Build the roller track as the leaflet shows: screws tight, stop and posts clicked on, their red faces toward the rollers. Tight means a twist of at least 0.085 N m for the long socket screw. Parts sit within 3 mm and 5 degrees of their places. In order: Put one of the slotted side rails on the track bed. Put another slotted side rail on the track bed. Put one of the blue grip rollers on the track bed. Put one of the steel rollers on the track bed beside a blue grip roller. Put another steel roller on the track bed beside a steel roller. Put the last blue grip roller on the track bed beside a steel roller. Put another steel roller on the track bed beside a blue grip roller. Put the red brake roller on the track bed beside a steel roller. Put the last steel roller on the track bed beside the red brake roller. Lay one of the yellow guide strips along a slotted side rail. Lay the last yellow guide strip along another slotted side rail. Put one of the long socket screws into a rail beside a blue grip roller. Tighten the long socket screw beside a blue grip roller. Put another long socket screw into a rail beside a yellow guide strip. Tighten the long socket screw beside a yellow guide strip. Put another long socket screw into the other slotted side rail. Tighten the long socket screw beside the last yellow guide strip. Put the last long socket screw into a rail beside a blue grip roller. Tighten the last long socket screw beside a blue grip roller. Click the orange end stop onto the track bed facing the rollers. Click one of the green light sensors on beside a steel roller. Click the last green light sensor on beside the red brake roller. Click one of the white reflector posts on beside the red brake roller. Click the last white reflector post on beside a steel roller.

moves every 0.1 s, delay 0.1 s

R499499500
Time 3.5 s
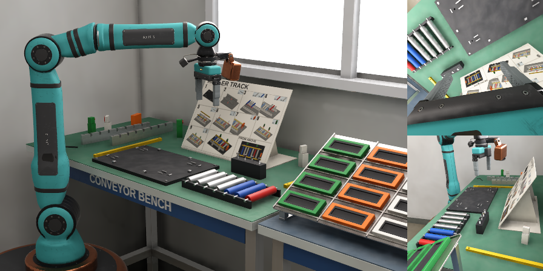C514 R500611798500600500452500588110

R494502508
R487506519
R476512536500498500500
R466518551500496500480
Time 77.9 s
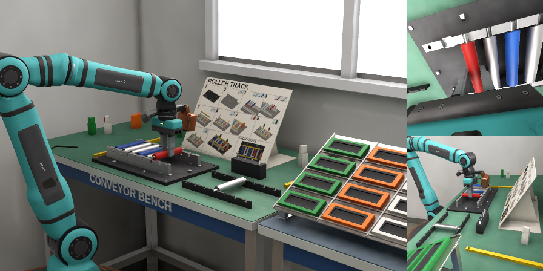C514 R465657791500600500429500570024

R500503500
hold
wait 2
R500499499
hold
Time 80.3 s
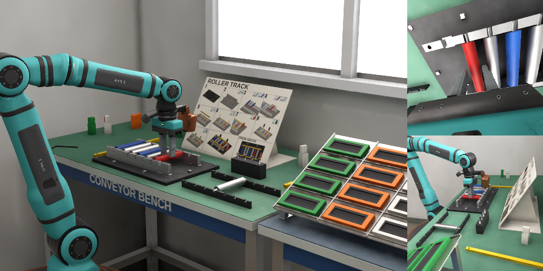C514 R466655791500600500428500570033

R529473464
R541481451
R548489441
R551495438
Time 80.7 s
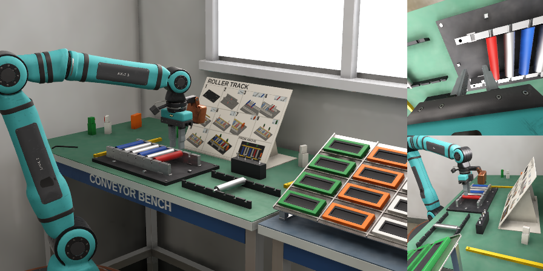C514 R476647779500600500428500570033

R552499437
R552503437
R552507436499499499500
R551510437
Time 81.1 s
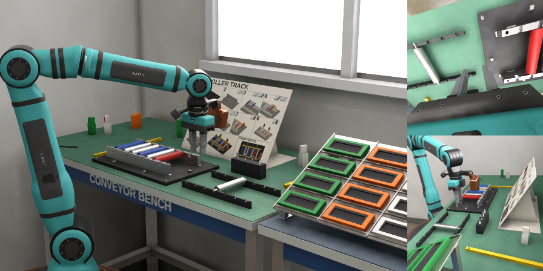C514 R495646758500600501428499570033

R550513438
R547516442
R539517452
R528517465
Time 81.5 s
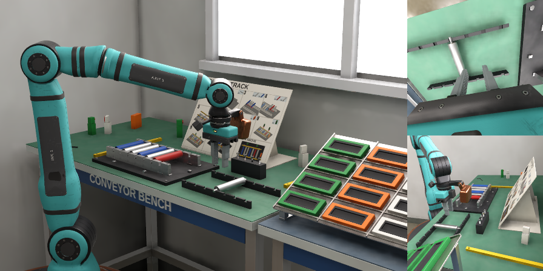C514 R510650740500600501428499569033

R515511481
R506505492
hold
hold
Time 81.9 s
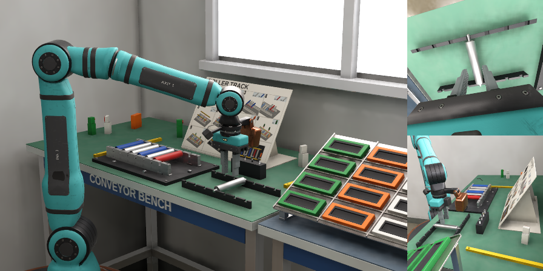C514 R518655731500600500428500569033

hold
R499510501
R499521501
R499529501500501500500
R499527501
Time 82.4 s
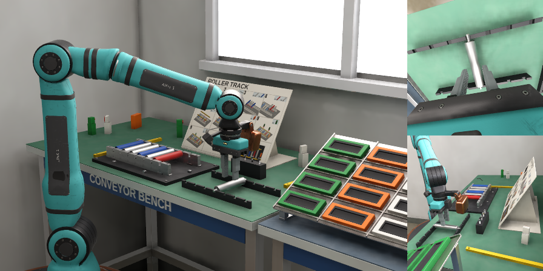C514 R518659732500600500428500569033

R498518501
R499508500
hold
R499499500
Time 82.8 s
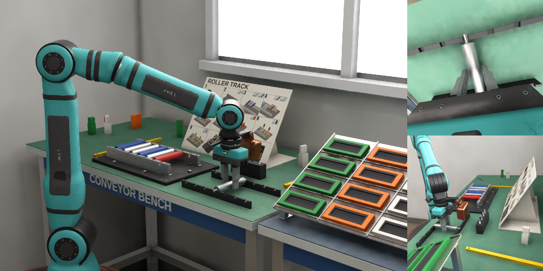C514 R518666732500600500428500570033

hold
R499499501500500500467
hold
R499499500
hold
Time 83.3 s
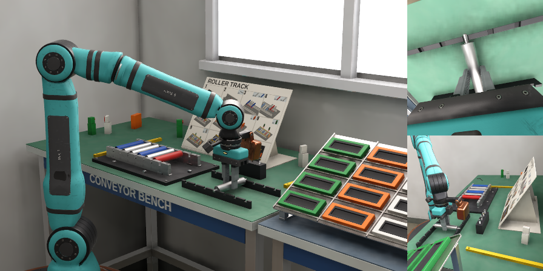C514 R518666732500600500428500570024

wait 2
R497489502
R494480506
R483472519
R472471533
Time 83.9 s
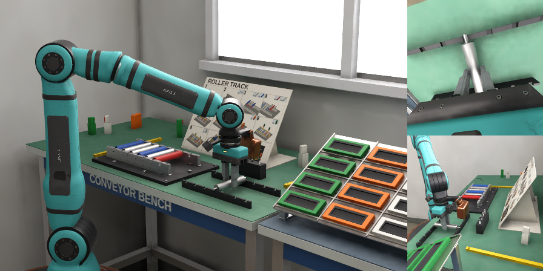C514 R518663732500600500428500570024

R461473547
R455475554
R451479558
R449483560
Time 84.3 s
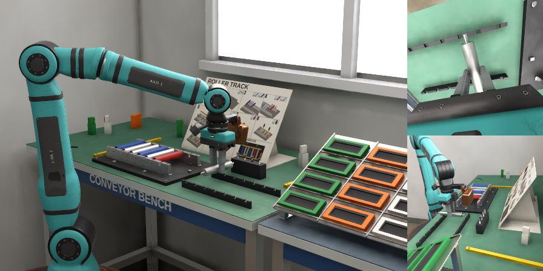C514 R506654745500600499428501570024

R448487561
R448492561
R450496560
R453501556
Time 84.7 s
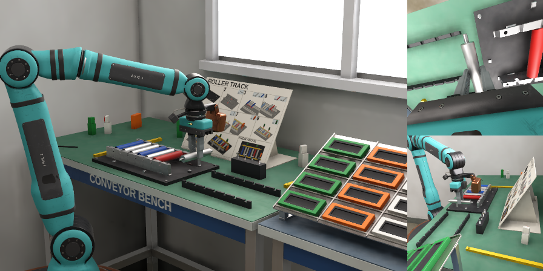C514 R489650766501600499428501570024

R462506545
R472511532
R484509518
hold
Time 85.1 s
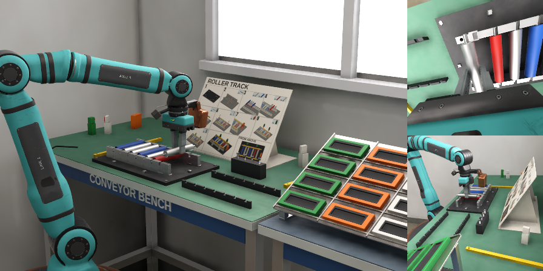C514 R475651782500600499428501570024

hold
hold
hold
R499504500
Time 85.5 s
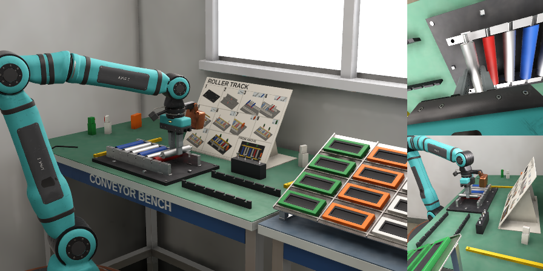C514 R473653784500600500428500570024

R499509500
R499512500
R500511499
R500508499
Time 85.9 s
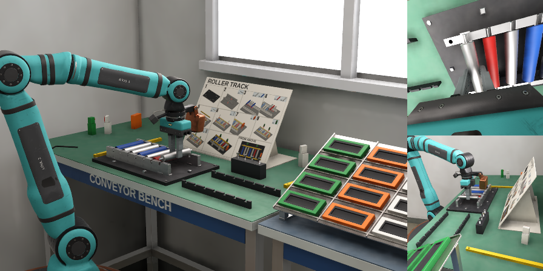C514 R473656784500600500428500570024

R499506499
R499503500
hold
hold
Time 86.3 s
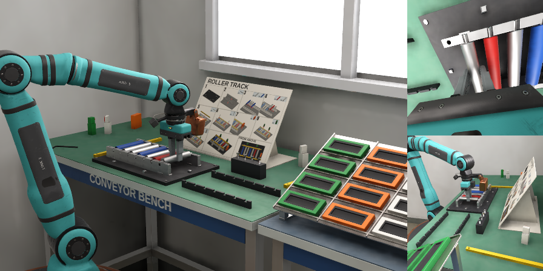C514 R473658784500600500428500570024

hold
R499501499
R499503499
R499504499
R499502500500500500510
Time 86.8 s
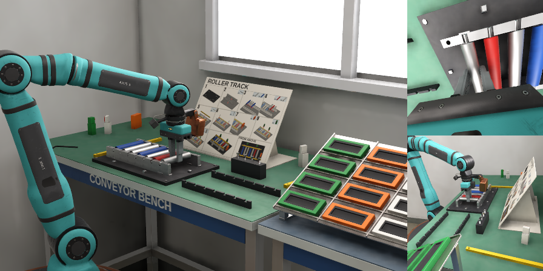C514 R473659784500600500428500570024

R499500500500500500509
hold
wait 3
R500488500
R502477499
